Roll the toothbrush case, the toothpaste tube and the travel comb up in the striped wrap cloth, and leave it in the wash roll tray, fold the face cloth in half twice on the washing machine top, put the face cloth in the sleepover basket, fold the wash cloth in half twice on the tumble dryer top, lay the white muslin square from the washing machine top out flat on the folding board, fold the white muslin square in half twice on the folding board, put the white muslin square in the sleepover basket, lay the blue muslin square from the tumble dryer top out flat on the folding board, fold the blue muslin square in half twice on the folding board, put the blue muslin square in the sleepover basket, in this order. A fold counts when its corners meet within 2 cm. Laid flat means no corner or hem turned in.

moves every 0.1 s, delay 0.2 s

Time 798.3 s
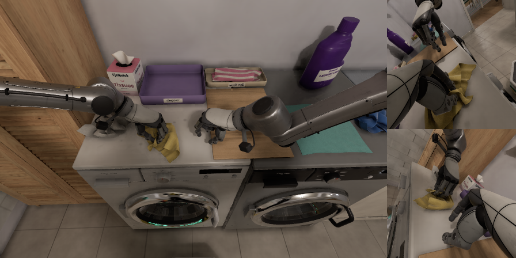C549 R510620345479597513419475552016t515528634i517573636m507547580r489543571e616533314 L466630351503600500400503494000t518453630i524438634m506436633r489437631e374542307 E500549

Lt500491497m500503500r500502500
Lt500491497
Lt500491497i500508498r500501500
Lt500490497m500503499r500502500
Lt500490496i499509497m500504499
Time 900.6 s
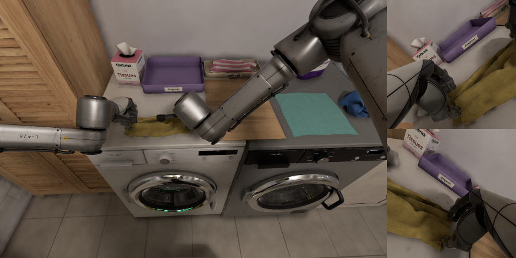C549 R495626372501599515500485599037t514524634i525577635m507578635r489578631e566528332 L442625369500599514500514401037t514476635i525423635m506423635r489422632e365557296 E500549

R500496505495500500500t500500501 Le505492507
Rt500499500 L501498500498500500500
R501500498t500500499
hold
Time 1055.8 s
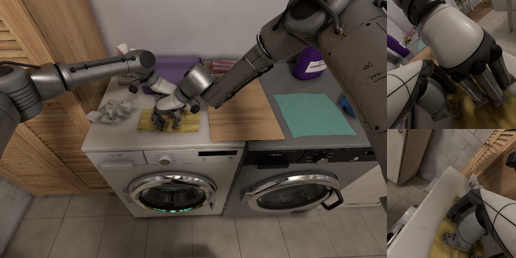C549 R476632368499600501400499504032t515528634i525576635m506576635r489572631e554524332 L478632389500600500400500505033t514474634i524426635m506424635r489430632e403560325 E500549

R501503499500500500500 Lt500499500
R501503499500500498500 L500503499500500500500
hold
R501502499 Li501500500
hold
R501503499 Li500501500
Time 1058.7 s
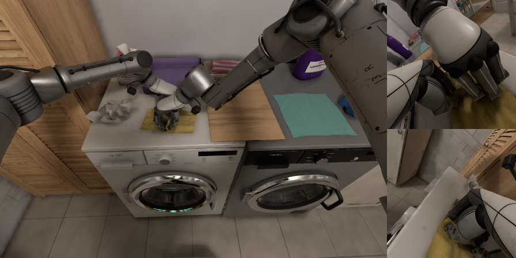C549 R475633368497600501400497504001t518545632i524562634m506563634r489561631e556525332 L478633389505600499400505504002t518456631i524439634m506436634r489439632e402562325 E500549

Rt500508497i500495498m500497499 Lt500491497i499506498m500504499r500501500
Rt500511496i499493498m500496499r500499500 Lt500488495i499508497m500505498r500501500
Rt500511496 Lt500488496m500504499r500501500
Rt500510496 Lt500488496r500501500
Rt500511496m500497499r500499500 Lt500488495m500503499
Rt500511496i500493498 Lt500488495i499509497m500504499r500501500
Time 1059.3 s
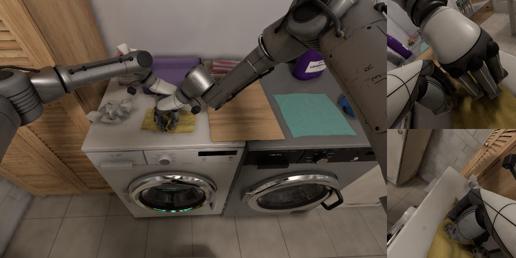C549 R476633368497600501400497504000t518545632i524561634m506562634r489560632e556525332 L478633389504600499400504504000t518455632i524440634m507438634r489441632e402562325 E500549

Rt500511496m500496499 Lt500488495
Rt500512496i499493498r500499500 Lt500488496
Rt500512496 Lt501488496r500501500
Rt501512496m500496499 Lt501487495
R501498499t501512495i499492498r500499500 L499499498500500501500t501487495m499504499
R500490499499501499500t501512495m500495499 L498490499500500502500t501487495
R499481500499502498500t501513495i499492497r500498500 L498481500501501503500t501487495
R499476499499502498500t501513495i499491497 L498475499501501504500t501487495i498510497m500504498r500501500
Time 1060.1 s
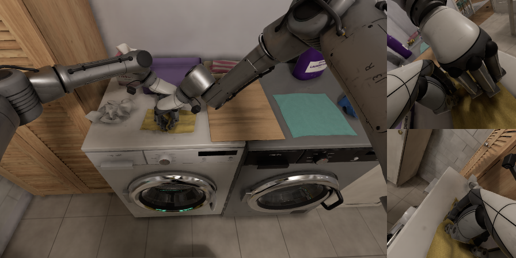C549 R476632368498600501400498504000t518546632i524560635m506561634r489558632e556525332 L478632389504600499400504504000t518455632i525439635m506439634r489443632e401562324 E500549

R499476498t501514495m500495498 L497476498t501487495
R498477499500499499500t501514495 L497477500t501487495
R496478501t501514495r500499500 L496478502500499500500t501486495i499510496m500504499
R495478501500498500500t501515494i498491496m500494498 L495478502500498500500t501486495
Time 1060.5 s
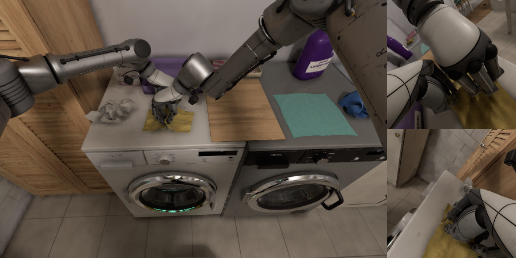C549 R475623368500600500400500506000t518546633i525560635m506561635r489557632e553516329 L476623389500600500400500505000t518455632i524440635m506440634r489443632e400556324 E500549

R495478500t501515494 L494478501t501486494i499511496m500505498r500501500e498487500
R495478500500499500500t501515494r500499499 L494478500500499500500t501486494
R494479500t501515494 L493478501t501486494
R491480500t501515494 L490479501t501486494
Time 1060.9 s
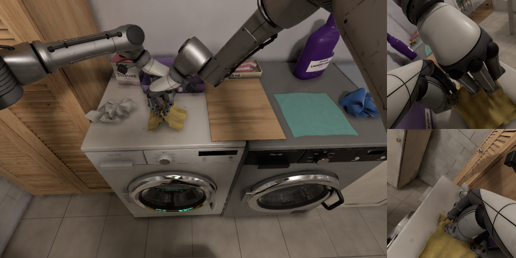C549 R473612369500600500400500504000t518546633i525560635m507561635r489557632e549507326 L473613390500600500400500503000t518455633i525440635m506440635r489444632e398549323 E500549

R489482499t501515494r500499500 L488482500t501486494
R488482499t501515494 L487482500t501486494
R486484499500500502500t501515494 L486484500500500502500t501486494
R484489499500500505500t501515494 L484488499500500505500t501486494
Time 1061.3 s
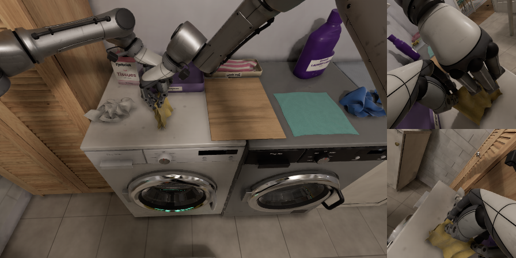C549 R468604369500600500400500503000t518546633i525560635m507561635r489556631e545502323 L469604391500600500400500503000t518455632i525440635m506440635r489444632e395545322 E500549

R483493499500500507500t501515494 L483492499500500507500t501486495
R483494499500500507500t501515494 L482493499500500508500t501486495e500490499
R487495499500500505500t501515494 L486495499500500506500t501486494e501492500
R494497498t501515494 Lt501485494m500505498r500501500e503495501
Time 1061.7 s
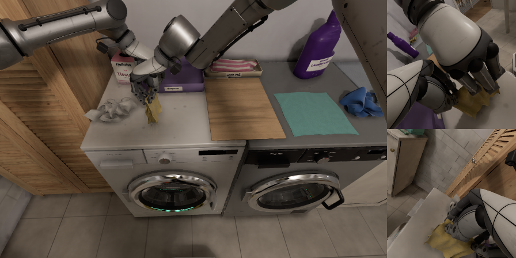C549 R461600370493600500400493503000t518546633i525560635m507561635r489556632e543502323 L461600391493600500400493503000t518455633i526440635m506440635r489445632e393541321 E500549

Rt501514494 Lt501485494
Rt501514494 Lt501485494
Rt501515494 Lt501485494
Rt501514494 Lt501485494
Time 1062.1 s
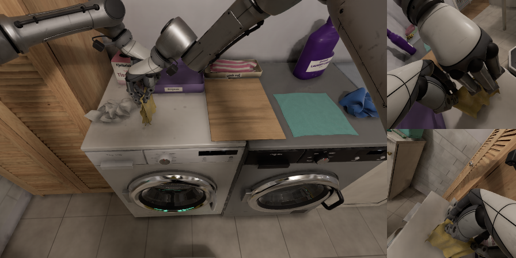C549 R458600370491600500400491503000t518546633i525560635m507561635r489556632e544504324 L458600391490599500401490503000t518455633i526440635m507440635r489445632e393539320 E500549

Rt501514494 Lt501485494
R500499497t501514494 Lt501485494
Rt501514494 Lt501485494
Rt501515494 Lt501485494
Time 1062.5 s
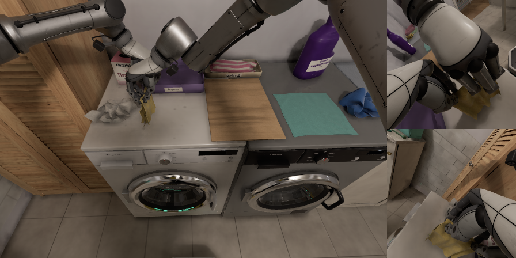C549 R458600369490600500400490503000t518546633i525560635m507561635r489556632e544504324 L458600391489599500401489503000t518455633i526440635m507440635r489445632e393539320 E500549

Rt501515494 Lt501485494
Rt501515494 Lt501485494
Rt501515494 Lt501485494
Rt501515494 Lt501485494
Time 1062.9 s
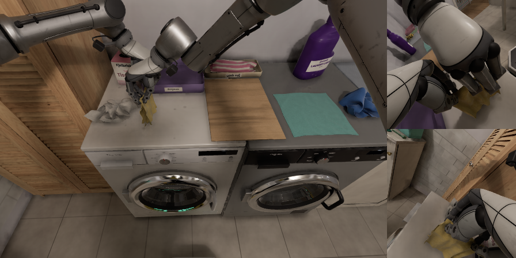C549 R458600369490600500400490503000t518546633i525560635m507561635r489556632e544504324 L458600391489599500401489503000t518455633i526440635m507440635r489445632e393539320 E500549

Rt501515494 Lt501485494
Rt501515494 Lt501485494
Rt501515494 Lt501485494
Rt501515494 Lt501485494
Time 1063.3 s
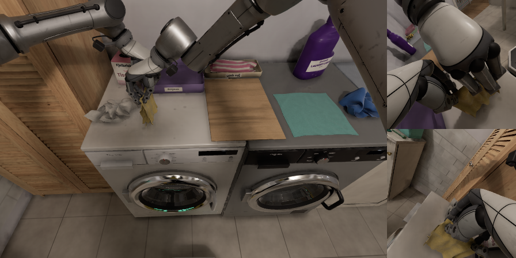C549 R458600369490600500400490503000t518546633i525560635m507561635r489556632e544504324 L458600391489599500401489503000t518455633i526440635m507440635r489445632e393539320 E500549

Rt501515494 Lt501485494
Rt501515494 Lt501485494
Rt501515494 Lt501485494
Rt501515494 Lt501485494
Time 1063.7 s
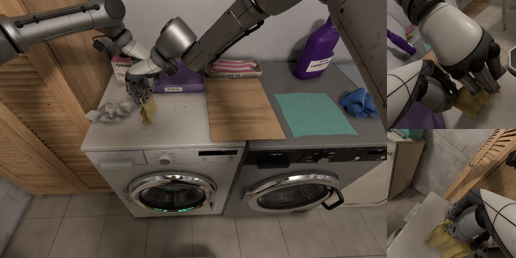C549 R458600369490600500400490503000t518546633i525560635m507561635r489556632e544504324 L458600391489599500401489503000t518455633i526440635m507440635r489445632e393539320 E500549

R502501498501500501500t501515494 L502500499t501485494
R507507498501500504500t501515494 L507506499500500503500t501485494
R512513499501500507500t501515494 L512513499501500506500t501485494
R517516500500500509500t501515494 L517515500501500508500t501485494
